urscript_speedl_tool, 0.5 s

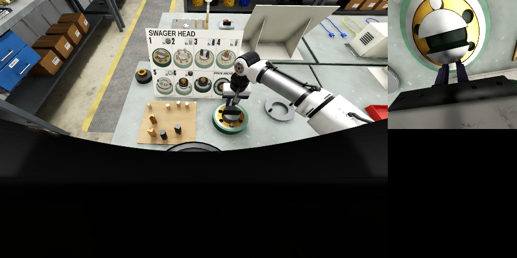R 179 513 394, 0 100 0, -100 0 3, 18. Base. Head 0 63. Camera 554, 0 89 45, 100 0 0

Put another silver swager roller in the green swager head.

speedl(in_tool([0.000, 0.000, 0.001, 0.00, 0.00, 0.00]), a=5)
rq_move(181)
set_base([0.000, 0.000, 0.000])
set_head([0.00, 0.00])
